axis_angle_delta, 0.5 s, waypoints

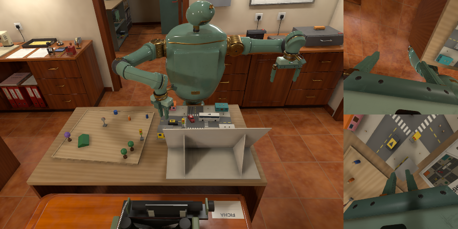R 504 -192 139, -6 5 -100, 59 81 0, 26. L 340 458 243, 0 0 -100, 0 -100 0, 110. Base. Camera 1379 -107 812, -79 -4 -61, -2 100 -4

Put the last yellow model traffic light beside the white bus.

right position: 3.3 -10.7 -1.1; rotation: 0.11 0.08 -0.99 35.3
left position: 0.0 0.0 0.0; rotation: 0.96 -0.29 0.02 0.1
base: 0.0 0.0 0.0
